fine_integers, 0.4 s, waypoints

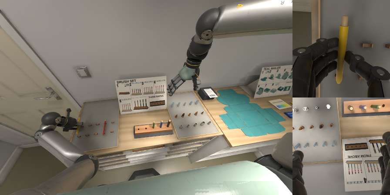R 493 -267 378, 0 0 -100, 0 100 0, 126, tips 0 -75 145, 23 74 147, 0 74 147, -23 74 147. L 532 447 67, 32 -1 -95, -1 -100 0, 6, tips 0 13 144, 23 -11 146, 0 -11 147, -23 -11 147. Base. Head -8 48. Camera 133 -11 750, 66 -9 -75, -14 -99 0
49335,-26694,37752,-10,-31400,-1,12610,0,-7530,14509,2303,7362,14674,0,7362,14674,-2303,7363,14674,53247,44673,6698,30978,-210,5026,551,0,1251,14429,2303,-1095,14626,0,-1069,14689,-2303,-1118,14651,0,0,0,-1403,8387

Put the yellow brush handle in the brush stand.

49373,-26704,37728,-8,-31406,-6,12610,0,-7528,14510,2303,7360,14675,0,7360,14675,-2303,7360,14675,56577,39937,9749,28308,-2740,11306,0,0,149,14028,2303,-482,14413,0,-270,14389,-2303,-418,14352,0,5,1,-1401,8387
